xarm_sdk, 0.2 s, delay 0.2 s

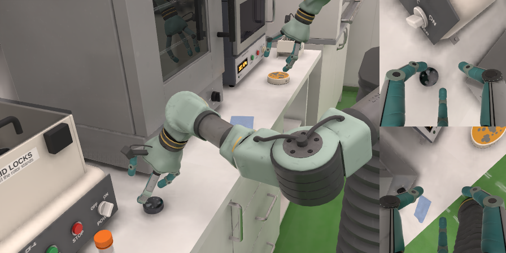R 479 -251 160, 43 7 -90, -89 -13 -43, 87, tips 0 -51 147, 44 25 147, -45 26 147. L 614 418 62, 54 7 -84, 84 -13 53, 71, tips 0 44 147, 38 -22 147, -38 -22 147. Camera 151 970 582, 45 -76 -47, -88 -47 -9
right.set_servo_cartesian([479.0, -250.5, 159.6, -154.4, 0.6, -81.7])
right.set_gripper_position(519)
right.move_thumb(0.0, -51.4, 146.6)
right.move_index(44.1, 25.4, 146.8)
right.move_middle(-44.7, 26.0, 146.7)
left.set_servo_cartesian([613.6, 417.8, 62.4, 147.9, -7.4, 86.1])
left.set_gripper_position(425)
left.move_thumb(0.0, 43.8, 146.7)
left.move_index(37.5, -21.7, 146.5)
left.move_middle(-37.7, -21.6, 146.6)

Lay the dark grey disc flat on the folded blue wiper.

right.set_servo_cartesian([479.2, -250.8, 159.5, -154.4, 0.5, -81.7])
right.set_gripper_position(517)
right.move_thumb(0.0, -51.6, 146.5)
right.move_index(44.3, 25.8, 146.7)
right.move_middle(-44.5, 26.0, 146.7)
left.set_servo_cartesian([610.8, 419.2, 59.0, 148.3, -0.9, 94.9])
left.set_gripper_position(491)
left.move_thumb(0.0, 48.8, 146.7)
left.move_index(42.5, -24.7, 146.5)
left.move_middle(-42.7, -24.6, 146.6)
